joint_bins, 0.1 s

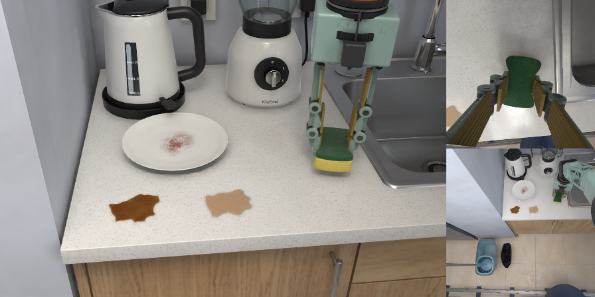R joints -8 57 76 0 47 22, 967 126 53, 0 0 -100, -25 -97 0, 44. Torso joints 244. Camera 265 406 530, 82 -10 -56, -11 -99 1

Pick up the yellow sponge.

126 125 132 128 126 125 60 128
